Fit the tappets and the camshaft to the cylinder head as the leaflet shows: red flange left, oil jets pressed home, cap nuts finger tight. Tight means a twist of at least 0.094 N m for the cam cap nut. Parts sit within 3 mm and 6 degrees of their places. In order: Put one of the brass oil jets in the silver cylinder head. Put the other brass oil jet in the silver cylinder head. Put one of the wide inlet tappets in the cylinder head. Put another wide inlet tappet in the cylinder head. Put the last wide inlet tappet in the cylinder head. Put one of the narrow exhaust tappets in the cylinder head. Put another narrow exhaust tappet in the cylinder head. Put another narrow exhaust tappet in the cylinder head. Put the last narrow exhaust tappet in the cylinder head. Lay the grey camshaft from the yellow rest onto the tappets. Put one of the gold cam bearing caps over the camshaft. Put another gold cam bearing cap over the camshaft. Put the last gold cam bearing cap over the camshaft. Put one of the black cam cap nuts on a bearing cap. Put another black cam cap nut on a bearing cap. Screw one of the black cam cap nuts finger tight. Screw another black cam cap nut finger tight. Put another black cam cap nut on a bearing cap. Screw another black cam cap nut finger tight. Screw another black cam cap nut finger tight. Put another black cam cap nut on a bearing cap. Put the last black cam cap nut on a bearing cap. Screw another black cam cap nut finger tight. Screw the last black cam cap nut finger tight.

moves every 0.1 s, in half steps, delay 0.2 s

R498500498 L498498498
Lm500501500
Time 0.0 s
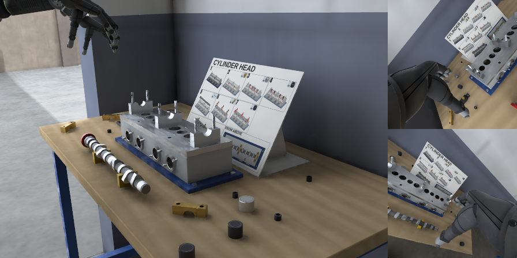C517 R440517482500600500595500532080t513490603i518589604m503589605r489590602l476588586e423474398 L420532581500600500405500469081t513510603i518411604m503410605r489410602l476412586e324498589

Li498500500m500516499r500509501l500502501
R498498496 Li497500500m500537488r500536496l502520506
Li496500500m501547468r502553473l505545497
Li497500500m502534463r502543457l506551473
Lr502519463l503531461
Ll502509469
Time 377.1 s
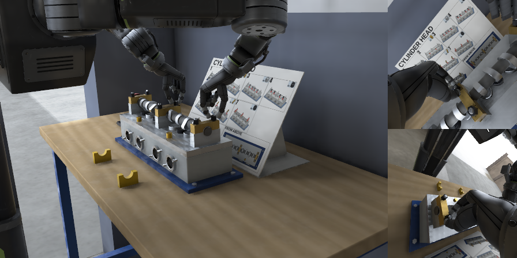C517 R509565494500600501401500514005t513526604i513551606m506537563r491534555l482533550e526499424 L483565537500600500406500466004t513472604i513449606m505463562r492466555l482467550e416499586

R498500498500584500500t500505498i501491497m500500499r500500499l500500499 L496500498498620500500t500493498i502515496m500500498r500500498l501500498
R498498496500594500500t501511496i502486495m500500497r500500497l500500498 L498496498498606498500t501488495i503520493m500500497
R498498496502586502500t502514495i502486495 L500496500498586498500t501489496i504521492r500500498e527426484
R498498498502576500500m500500497l501500498 L500496502498572498500m500500497r500500498l501500498e523472490
R498498498502574500500m500500497r500500498l501501498 L502496502500572498500t503489496i503519493r500500498e506530503
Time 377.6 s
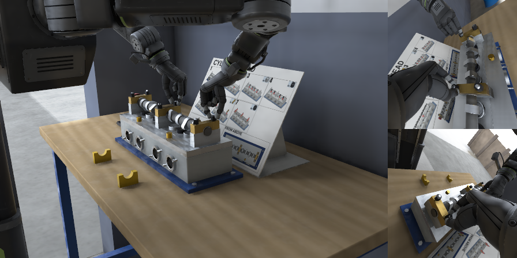C517 R509566494501600500418501557002t512528604i513549605m506537561r491534554l482533549e526496416 L483566537499600501411498546001t512469603i513449606m505463560r492466553l482467549e409487587

R498498498500578500500i503485494r500500498e494454479 L498496500500578500500t504489496m500500497r500500498l500500498
R500498498500582500500t502511496m500500497r500500498l500500498 L496496498498582500500t506488496r500500498l500500498
R500498498500582500500r500500498l500500498e494450497 L498496500496582500500
R496498496502578500500 L498498498496580500500t505488496m500500498r500500498l500500498
R494498495502576500500t503510497m500500498r500501498l500500498 L498496498498580500500
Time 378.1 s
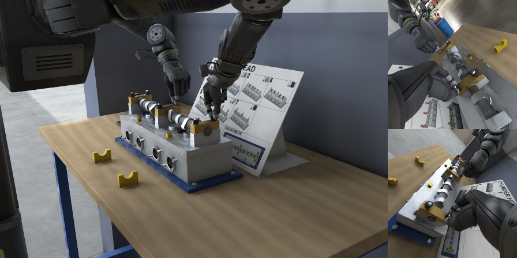C517 R509566494501600499466501594001t512530603i515550605m506537556r492534551l482534546e524488408 L483566537500600502453498588001t512470604i515450606m505463556r492466550l482467546e412490587

R496498498502586500500 L498496498500578500500
R498498498502602498500 L496496498500578500500i502518493m500500498r500499498l500499499e562506477
R498498498502616498500t505510497m500501498r500501499l500501499 L496498498500572502500
R498498498502624496500e513548561 L496496498500562502500t501490496i502515494m500499498
R498498498502606496500e513522575 L496496498500546500500t501495498i501510496r499499499l500499499
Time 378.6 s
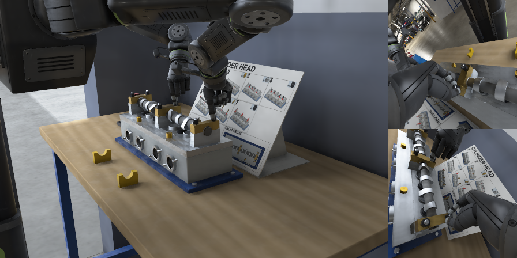C517 R509566494499600499533501594001t512530603i515550605m506537554r492535548l482534544e524494405 L483566537500600500513500599001t515470604i514450606m505463554r492466548l482467544e422497584

R496496500502566496500 L496498500500526500500t501495498i501508497m500499500r499499500l500499500
Rt501511496r500501499 Lm500500501
R496498498 Li501509497r500500501
Lt500492498i501511497
Lt501491497i502512496r500499500
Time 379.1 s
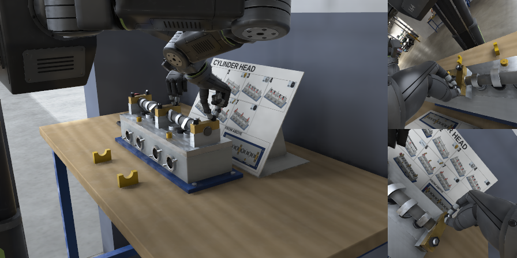C517 R509566494500600501579499561002t514529604i515550605m506538553r492536547l482535543e525500416 L483566537500600500539500592003t515472604i514450606m505462553r491465548l482465543e429498581

R496498498500498500500t501506498i500491497 L498498498502496500500t500495499i501507498
R496500498500492500500t500501500i500499500 L498498498502492500500t501500500i500501500r500500499
R496502498500470500500t500499500i500501500 L498500498500470500500t500501500i500499500r500501500e485492509
R498502498498434500500t500498500i500501500 L498500500500434498500t500502500i500498500
R498500498498404500500t500497500i500501500 L498500502500402498500t500502500i500498500
R496500498500386500500t500497500i500502500e488448453 L498498502500386498500t500503500i499497500e425482531
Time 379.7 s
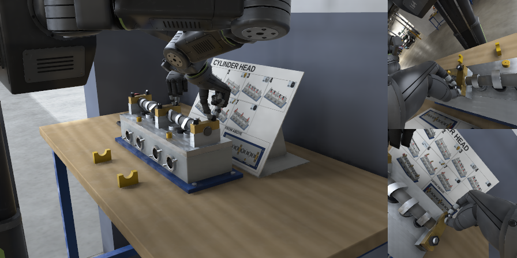C517 R509566494500600501575499566003t514529604i514552606m506538553r492536547l482535543e525499414 L483566537499600500532500595005t514473604i513449606m505462554r491464548l482465543e428497581

R496498498502390500500i501502499 L498496502498390498500i499496499
R500498498502408500500 L498498500498408498500t501501500i500497499
R502496500502424502500 L498498500498424498500e478458502
R504496500502434500500t500498500i499501500m500499504r500499504l500500502e499438538 L498498498498434498500t499500500i500498500m500500502r500500502l500500501
R506496503502436498500t499498500i498501500m500500505r500499503l500499503e503492516 L498498500500434498500t498501500i500499500m500501506r500501505l500500503e505432488
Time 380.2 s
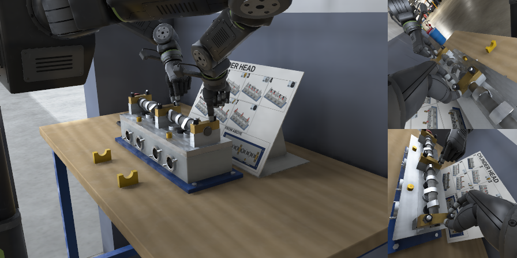C517 R508566494500600499507501600008t514525604i515555605m506538553r492536547l482535543e524488406 L483566538500600501456499590010t515476604i513445605m505462554r491465548l482465543e414492587

R502496502500436498500m500500505r500498506l501498505e507552491 L496498498500436500500m500502504l501502504e503456492
R498498498500432502500m500500505r500500503l500499503 L495498493498434500500i500501500m500500502r500500502l500501502e481510506
R496496496500426502500t499499501m500499504r500501503l500500503 L497498494498428500500t499501500m500500502r500500502l500500501
R496498498502410502500t500499501r500500502 L498498500500410498500l500500501
R496498502502398500500m499500502 L500498504502392498500r500501502
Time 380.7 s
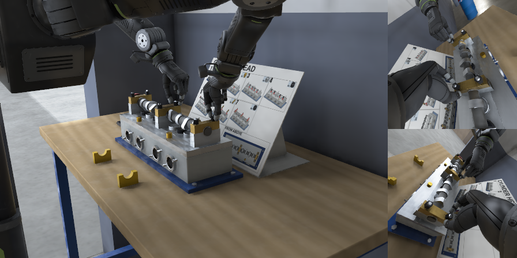C517 R509566494501600499456501590010t513524604i513556605m506537559r492534553l482533547e524488409 L483566538499600501417499556011t513477604i513443605m506464558r492466552l482467547e412482586

R498498502502404502500l501500501 L500496504502382496500m500500502r500500502l500500501
R498498500500418500500m500500501r500499501 L500496500500390496500t500497500i500504500m500500503l501501502e553536487
R498500498500434500500 L500496498500422496500t500496500i500505500r500500501
R498500498500450500500t500505500i500498501 L500498498502458498500i500505500
R498500498498466500500t500506500i500497501e501502536 Lt500496500i501506500
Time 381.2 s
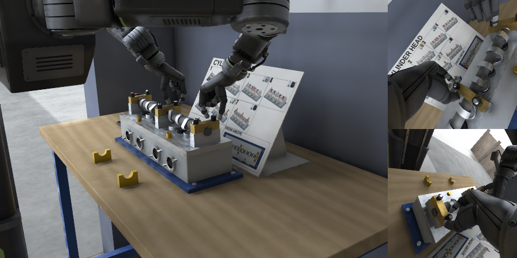C517 R509566494500600501408500540011t513523605i513556605m505537562r492534555l482533549e526498418 L482566538499600500402499480010t513477604i513444605m506464561r492466555l482467549e412497587

R498498500498478498500t500506500i500495500 L496500500502494500500i501506500
Rt500506500i500493500 Lt500497500i500501499
Rt499501500i500493500 L496500498500506500500t500499499i500505498
Rt499503499i500496499 L498500498500526500500t501488496i503517494m500500498r500500498l500499499
R498500500500506500500t501515495i502487495m500500499r500500499 L498498500500546500500t502478491i505527488m500500497l500500498
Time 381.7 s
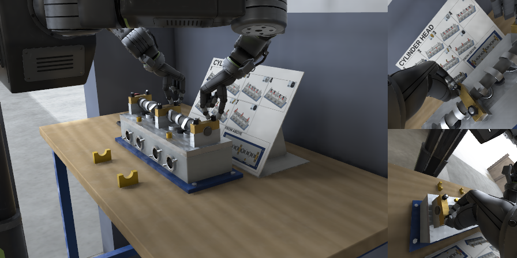C517 R509566494500600500401500514003t513528605i513552606m505536562r492534555l482533550e526499424 L483566538500600500408500461003t513472604i513449606m506464563r492466556l482468550e416498586

R498500500500526500500t503525489i505477489m500500497r500500497l500500498e502502500 L498498500500558500500t503474488i506530484r500500497e465478509
R498498498500546500500t504531485i506472485 L498498498500562500500m500500497l501500498
R496498498502558500500t503529486i506473486m500500497l500500498 L496498498500562500500m500500497r500500498l501499498
R496498498502562500500t502521491i504481491m500500497r500500498l500500498 L496498498500562500500i506529484r500500498
R498498498502562500500t502518493i503484493r500500498e496488455 L496500500500562500500m500500497r500500498l500500498e494460499
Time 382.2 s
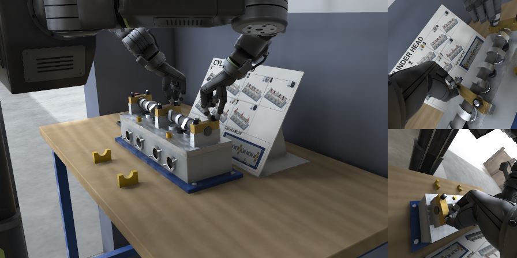C517 R509566494500600499404500527001t513530605i513549605m506537560r492534553l482533548e526498422 L483566538500600501400500494000t513470604i513451606m506464560r492466553l482467548e411495588

R498498498500562500500t502514495i502487495m500500497r500500498l501501498 L496500500498562500500e507462495
R496498500500562500500t502516494i503485494r500500498 L496498500498562502500t504475488m500500497r500500498l500500498e506468497
R496498500502560500500t503519493i504481492m500500498r500500498l500500498 L498498500500558500500e508484497
R498498498502560500500t503522491i504478490m500500498r500501498l500500498 L498498500500548500500e506500499
R498498498500562498500t504524489i505476488m500500498 L498498500500538498500m500499498r500499498l500499499
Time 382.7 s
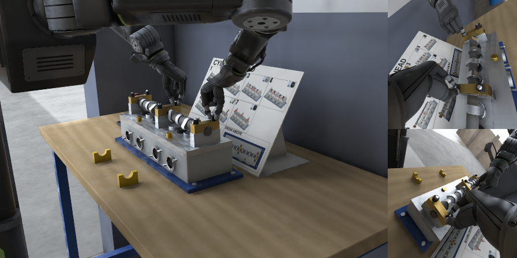C517 R509566494500600500428500569001t512530604i513550606m506537556r492533550l483534545e525495412 L483566538499600501409499541000t512469603i513450606m506463555r492467550l482467545e409488588

R498498500500562500500t504526487i505473486m500501498l500501499e495478486 L496498498498532500500
R498498500500562500500t505528486i506471484r499501499e496496480 L496498498500532500500
R498498498500562500500i506472485e496516480 L496498498500532500500
R496498498500562500500 L496498498500532500500
R498498498500562500500r500501499 L496498498500532500500
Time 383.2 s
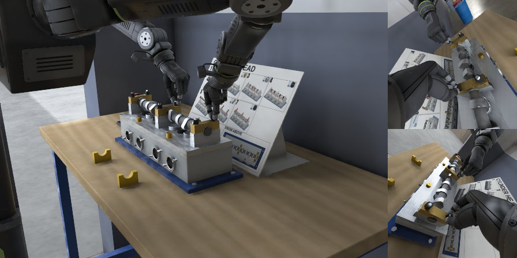C517 R509566494500600500468500595000t512531604i514550605m506538553r492535548l482535543e524490406 L483566538500600500426500567001t512470604i513451606m506462553r492466548l482466543e410488587

R498498498500562500500 L496498500500530500500
R498498498500562498500 L496498498500530500500
R500498498502560498500 L496498498500528500500
R500498498502550498500
R500498498500540498500 L496498500500510500500
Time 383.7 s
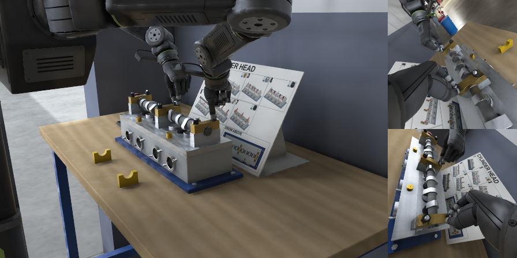C517 R509566494500600500516500599000t511531604i513550605m506538553r492536547l482535543e523496403 L483566537500600500444500583001t512470604i513451606m506462553r492466548l482466543e411493587

R500498498500534500500
R500498498500532500500t509528486
R500498498498532500500
R500498498498532498500e506502527
R500498496498532498500e505496531
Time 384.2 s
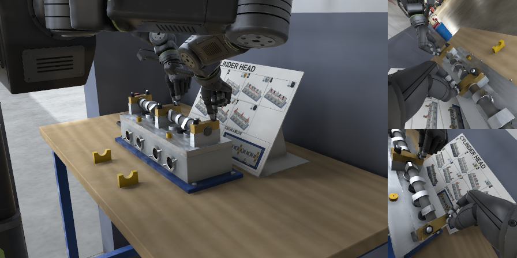C517 R509566495500600501547499588000t509531604i513550605m506538553r492536547l482535543e523502405 L483566537500600500452500588001t512470604i513451606m506462553r492466548l482466543e411495587

R500498496500532498500
R500498496498532500500
R500498496498528500500t512528486
R500498496498518500500
hold
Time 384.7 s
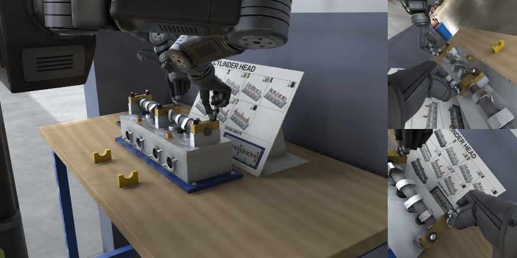C517 R509566495500600501567499574000t508531604i514549605m506538553r492536547l482535543e524503410 L483566537500600500452500588001t512470604i513451606m506462553r492466548l482466543e412494587

Rt513529485i505474486
hold
Rt514529485
R500498496498506500500e501494510 L496498498500502500500
R500498496498516500500e504486520 L496498498500512500500
R500498496498522500500t515529485e505480529 L496498498500520500500
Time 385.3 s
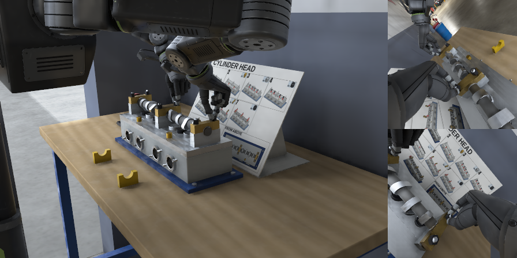C517 R509566495500600501572499569000t508531604i514549605m506538553r492536547l482535543e525503412 L483566537500600500452500588001t512470604i513451606m506462553r492466548l482466543e412494587

R500498496498518498500 L498498498500518500500
hold
Rt516530484 Lt505475488r500499499l500499499
hold
hold
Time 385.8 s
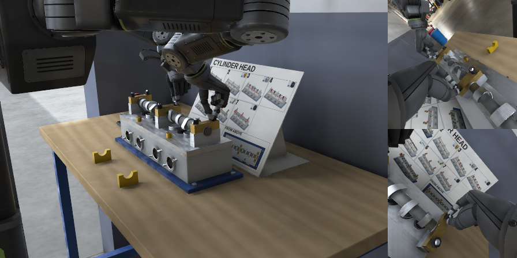C517 R509566495501600501579499561000t508530604i514549605m506538553r492536547l482535543e525501416 L483566537500600500461500592001t512470604i513451606m506462553r492466548l482466543e413496587

L496498500502494500500t504483493i504520491
Rt517530484 L496498500502484500500t501496499i501505499
L496500500502452500500t500501500i500499500
L496500502502422500500t500501500i500499500
L496500500500408500500t500502500i500499499e478464504
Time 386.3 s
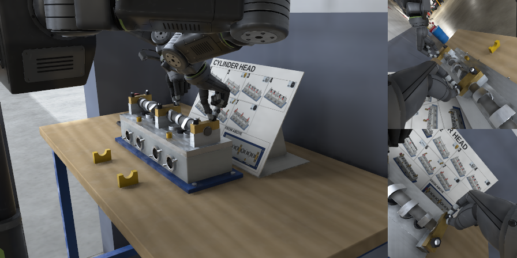C517 R509566495501600501579499561001t509530604i514549605m506538553r492536547l482535543e525501416 L483566537500600501455500589002t512471604i513449606m506462553r492465547l482465542e412495587

L494498497498408500500t500503500i500500499e473502506
Rt494512493 L496498496498406498500t500506500i500497499m500500502r500500501l500501501
Rt491501501i505478488 L497496494500398498500m500503504r500501503l500501503
Ri504480488 L496494496502408496500t501497501i500502500m499501509r500501509l501502508
L500492496503436494500t501496501i499500500
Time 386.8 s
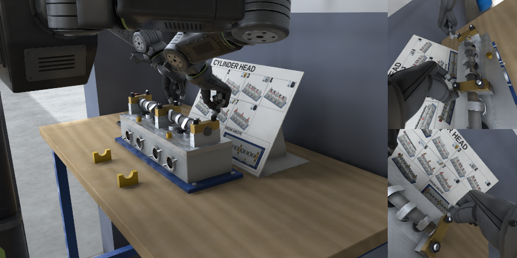C517 R510566496501600501580499560000t524555592i514543603m506538553r492536547l482535543e526501416 L483567538498600500408498539009t512475604i513444605m506463554r492465547l482465543e406493588

Ri505478488 L500494496500466496500
Rt492500501 Lt500495500i500499500m500499502l500500501
Lt500495500
Ri505478487 Lt500499500i500502500
L499498494502510498500t501492497i501509498m500500499r500500499l500500499
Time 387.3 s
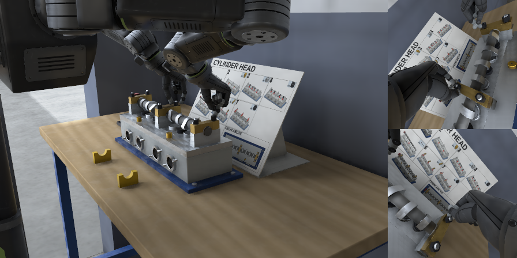C517 R510566496501600501580499560000t523555594i514544604m506538553r492536547l482535543e526501416 L483566538500600500400500502006t513471605i513443606m505463562r492466556l482467550e406500588

L501498494502530500500t502483493i503519494m500500497r500500497l500500498
L499498494502548500500t503474487i504525489
L499498494500556500500t504474486i504524488m500500497r500500498l501500498
Re500500500 L497496492500558500500t507477488i504524488m500500497r500500498l501500498e508462499
L495496490500560500500t507480490r500500498
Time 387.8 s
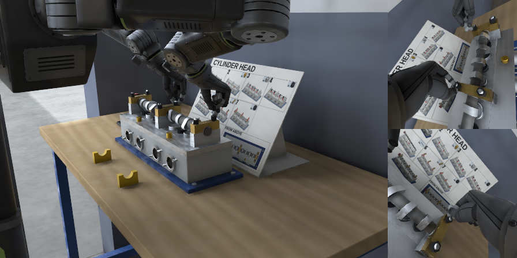C517 R510566496501600501580499560000t523555594i514543604m506538553r492536547l482535543e525501416 L483566539500600501402499522000t509464602i515450604m505463559r492466553l482467548e405498589

L493496489500554500500t505490495m500500497r500500498l500500498
L491496491500544500500t505489494r499500498l500500498
L491496491500536500500r499500498
L489496491500532500500i504521489m500500498r500500498l500500498
L489496489500532500500t505488493m500500498r500499498
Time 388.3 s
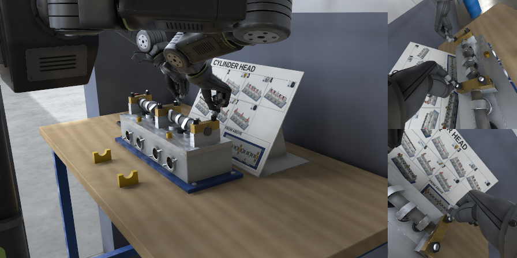C517 R510566496501600501580499560000t523555594i514543603m506538553r492536547l482535543e526501416 L484566539500600501419500559000t510454598i514454603m505463556r492466550l483467545e408491588

L489496489500532502500m500500498l500499499
L489496491500532502500m500500498r500499499l500499499
L489498491500532502500i504522488r500499499
L489498493500532500500l500499499
L489498493500532500500t507489494
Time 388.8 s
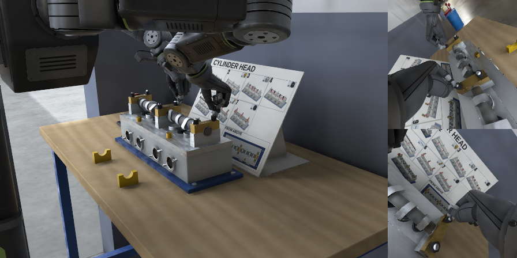C517 R510566496501600501580499560000t523555594i514543604m506538553r492536547l482535543e526501416 L485566538500600500436500577000t508453598i514453604m505462554r492465548l482466543e409492588

L487496493500526500500r500499499
hold
L488498495500506502500i504523488
L488498497
hold
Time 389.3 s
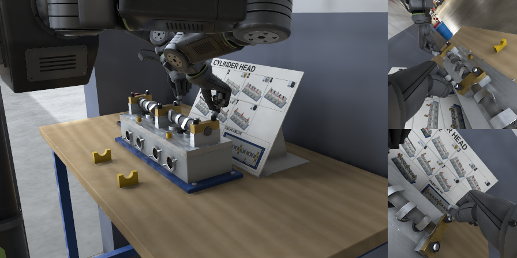C517 R510566496501600501580499560000t523555594i514543604m506538553r492536547l482535543e526501416 L484566538501600500451500587000t508453598i514452604m505461554r492464547l482465543e411496587

Lt507489494
hold
L492492497e504494498
L494486499e506492499
L494480499t507488494
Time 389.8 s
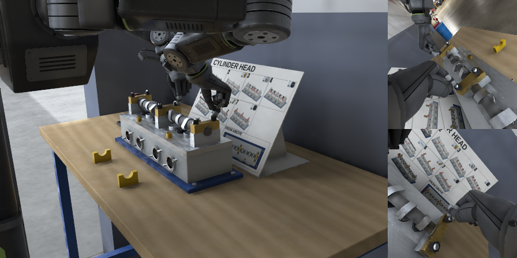C517 R510566496501600501580499560000t523555594i514543604m506538553r492536547l482535543e526501416 L484566538500600500452500587000t508452598i514452604m505461554r492464547l482465543e411496587

L494478499
L490482497t507494497i503516492m500501500r500501501l500500501
L488486495t505510503i499499499m500502503r500501504l500501503
L491492491t504524506i497481505m500502507r500502507l501502506
L495496491t504525506i497479505m500501504r500501504l500501504
